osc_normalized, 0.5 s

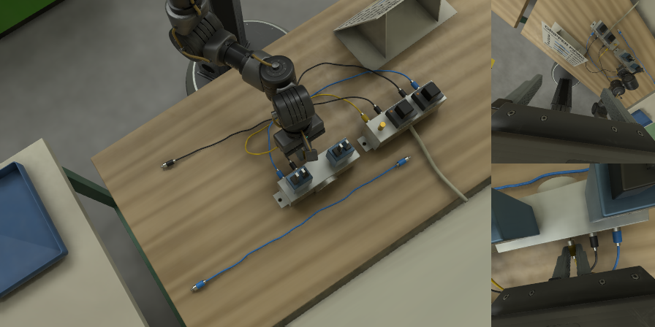R 434 -395 40, 23 -12 -97, -46 -89 0, 12. L 456 1 571, 0 0 -100, 0 -100 0, 110. Base. Camera 535 -691 1111, -19 18 -96, 87 48 -8

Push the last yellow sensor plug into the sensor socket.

[0.025, -0.021, 0.001, 0.000, 0.000, 0.000, 1.00, 0.000, 0.000, 0.000, 0.000, 0.000, 0.000, -1.00, 0.000, 0.000, 0.000]
